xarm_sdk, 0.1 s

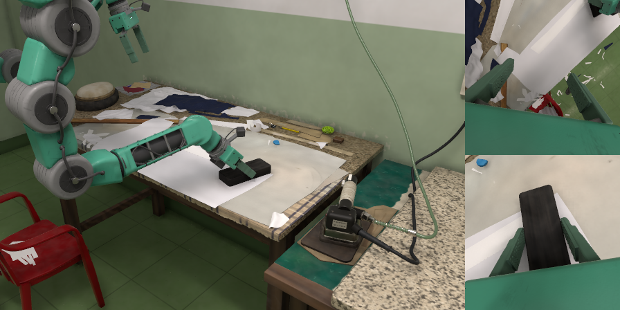R 486 -330 808, 66 -21 -72, -31 -95 0, 66. L 452 88 1116, 22 -26 -94, -86 -51 -6, 104. Camera -467 -1042 1449, 70 56 -44, 63 -78 0
right.set_servo_cartesian([486.1, -330.1, 807.6, -180.0, -43.9, -17.8])
right.set_gripper_position(535)
left.set_servo_cartesian([451.8, 88.3, 1115.9, -176.5, -19.2, -60.4])
left.set_gripper_position(850)

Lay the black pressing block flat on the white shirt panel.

right.set_servo_cartesian([485.6, -327.9, 823.6, -179.9, -43.9, -17.9])
right.set_gripper_position(457)
left.set_servo_cartesian([451.7, 88.2, 1116.0, -176.5, -19.2, -60.4])
